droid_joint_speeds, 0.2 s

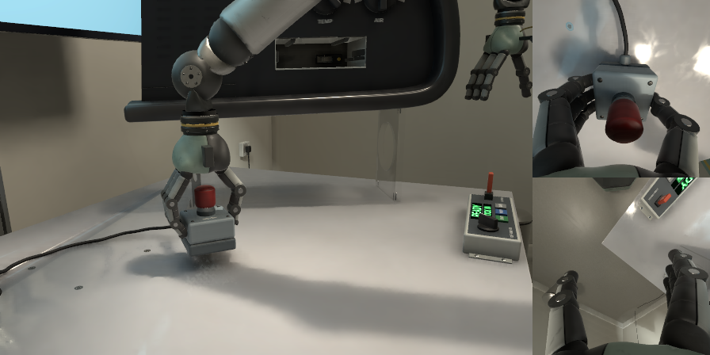R joints 116 2 -105 75 -84 29 70, 560 19 254, 0 0 -100, 0 100 0, 126, tips 0 -75 145, 23 74 147, 0 74 147, -23 74 147. L joints -56 127 -17 60 -16 49 -154, 446 750 73, 0 0 -100, 5 -100 0, 71, tips 0 47 145, 23 -42 146, 0 -42 147, -23 -41 146. Torso joints 666. Camera -224 860 308, 92 -30 -24, -32 -95 -2

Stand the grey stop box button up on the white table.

[0.00, 0.00, 0.00, 0.00, 0.00, 0.00, 0.00, 0.00, 0.000, 0.000, 0.000, 0.000, 0.000, 0.000, 0.000, 0.000, 0.000, 0.000, 0.000, 0.000, 0.43, -0.06, -0.34, 0.37, -0.04, -0.17, -0.13, 0.55, 0.000, 0.000, 0.000, 0.000, 0.000, 0.000, 0.000, 0.000, 0.000, 0.000, 0.000, 0.000, 0.000]
